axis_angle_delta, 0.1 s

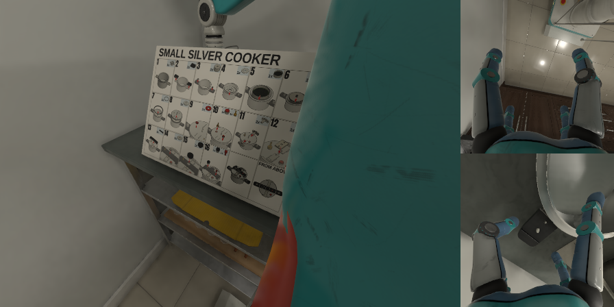R 485 -599 126, 0 0 -100, -6 100 0, 77, tips 0 -46 123, 89 0 114, 0 45 123, -96 0 109. L 299 298 170, 0 0 -100, -50 -87 0, 126, tips 0 73 123, 73 0 123, 0 -73 123, -73 0 123. Base. Head -60 38. Camera 119 -75 290, 39 -68 -62, -87 -50 0

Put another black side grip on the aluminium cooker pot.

right position: -1.0 0.0 3.1; rotation: 0.00 0.01 -1.00 7.5; gripper: 7.8; thumb: 0.0 0.0 0.0; index: 0.4 0.0 -0.4; middle: 0.0 0.0 0.0; ring: 0.1 0.0 0.1
left position: 0.0 0.0 0.0
base: 0.0 0.0 0.0
head: 0.2 0.0
